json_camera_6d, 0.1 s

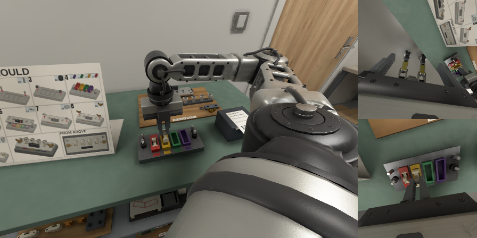R -49 38 455, 0 77 64, 97 -16 19, 11. L -341 1 153, 0 77 64, 59 -51 62, 110. Base. Head -53 40. Camera 403, 0 -77 -64
{"right": {"position": [-0.049, 0.038, 0.455], "rotation": [-0.249, -0.621, 0.743, 0.968, -0.157, 0.193], "gripper": 0.011}, "left": {"position": [-0.341, 0.001, 0.153], "rotation": [-0.804, -0.381, 0.457, 0.595, -0.514, 0.617], "gripper": 0.110}, "base": [0.000, 0.000, 0.000], "head": [-0.932, 0.694]}

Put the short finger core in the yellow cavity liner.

{"right": {"position": [-0.049, 0.040, 0.456], "rotation": [-0.249, -0.621, 0.743, 0.968, -0.158, 0.193], "gripper": 0.000}, "left": {"position": [-0.341, 0.001, 0.153], "rotation": [-0.804, -0.381, 0.457, 0.595, -0.515, 0.617], "gripper": 0.110}, "base": [0.000, 0.000, 0.000], "head": [-0.932, 0.694]}
